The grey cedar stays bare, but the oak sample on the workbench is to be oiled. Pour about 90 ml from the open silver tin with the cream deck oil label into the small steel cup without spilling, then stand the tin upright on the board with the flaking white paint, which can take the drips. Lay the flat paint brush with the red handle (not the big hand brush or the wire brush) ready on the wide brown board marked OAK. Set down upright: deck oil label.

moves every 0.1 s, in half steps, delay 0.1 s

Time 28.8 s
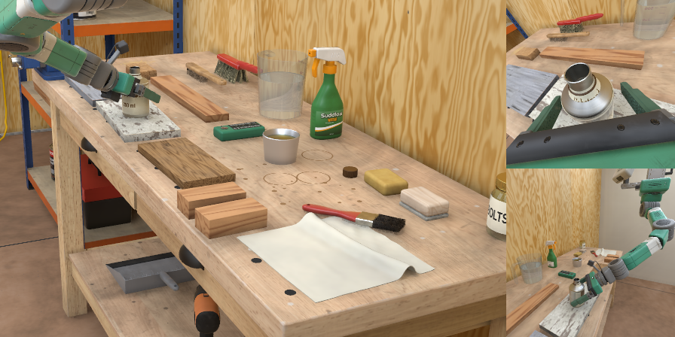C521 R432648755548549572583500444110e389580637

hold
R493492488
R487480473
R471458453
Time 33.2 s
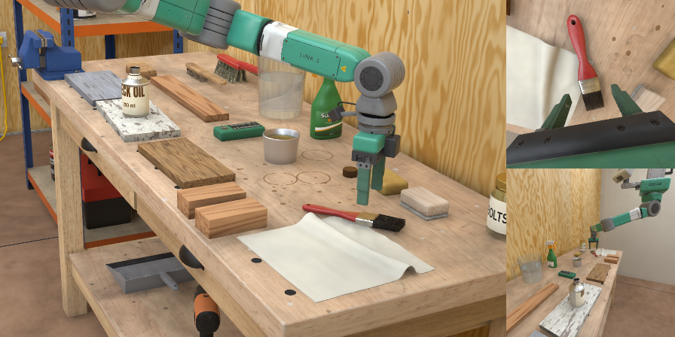C521 R559651604500600501542499591073e481577640

R502516499500498500500
R502532499
R501546497500498500500
R501550497
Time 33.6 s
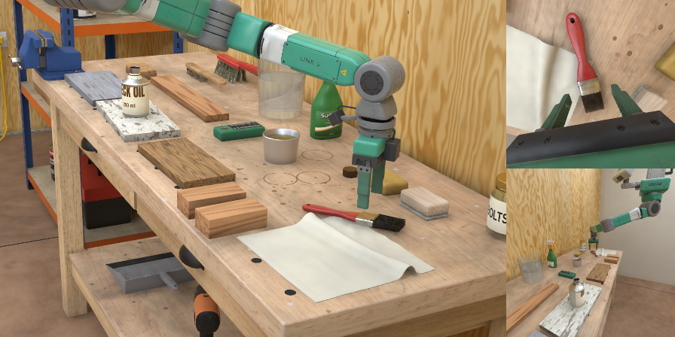C521 R559655604500600501542499591073e482580639

R503546497
R501538497e505514492
R500520500
R500506500
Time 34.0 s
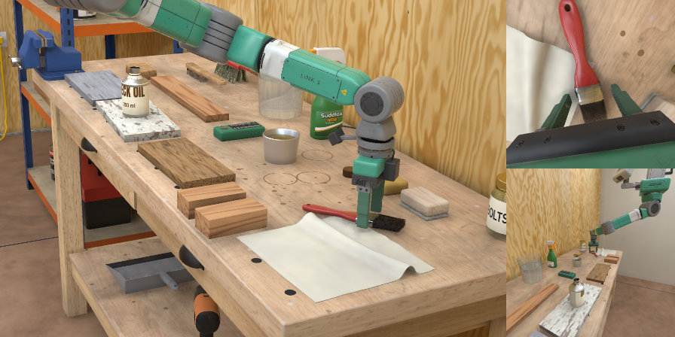C521 R559664604500600501541499591073e483583637

hold
R500500500
hold
R500500500500500500460
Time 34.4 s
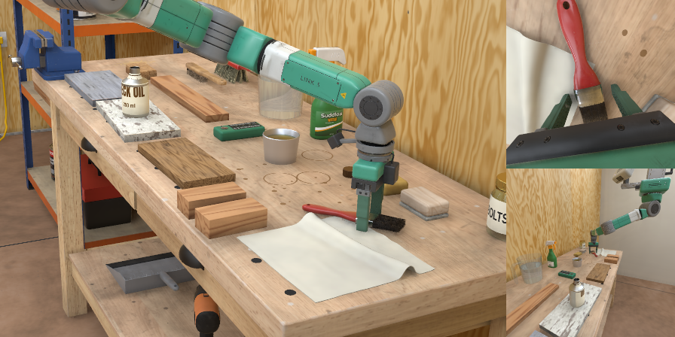C521 R559664604500600501541499591073e483583637

R500500500500500500460
R500500500500500500460
hold
hold
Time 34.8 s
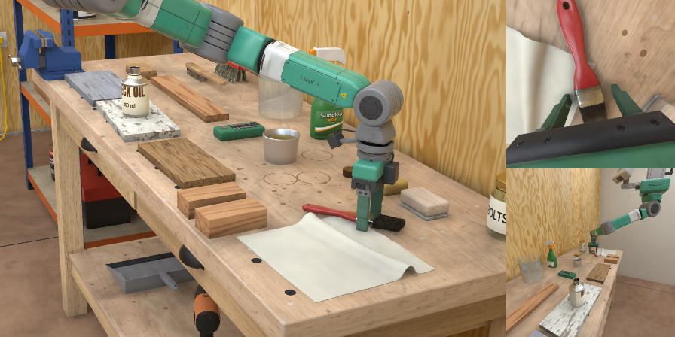C521 R559664604500600501541499591073e483583637

R500500500500500500460
R500500500500500500460
R500500500500500500490
R500500500500500500490
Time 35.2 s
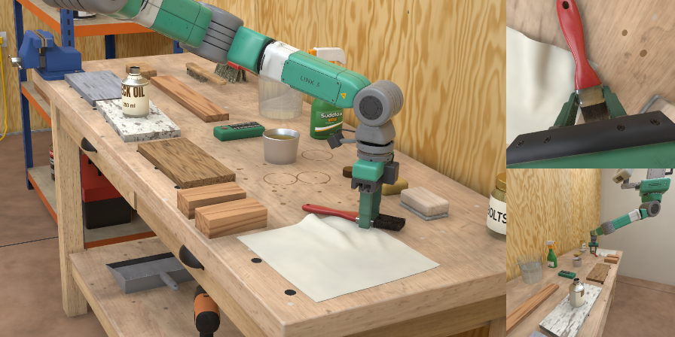C521 R559664604500600501541499591045e483583637

R500500500500500500490
hold
hold
hold
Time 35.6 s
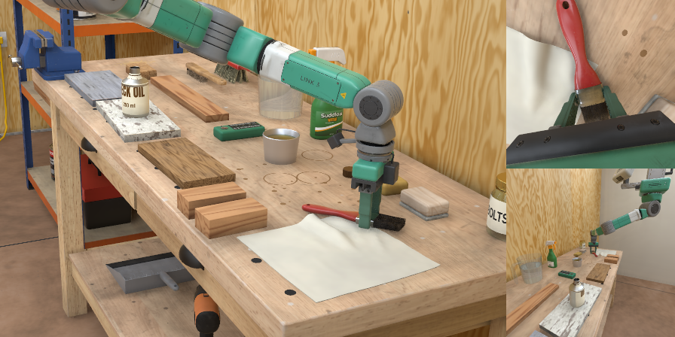C521 R559664604500600501541499591045e483583637

hold
R502480499
R504458499
R502426499
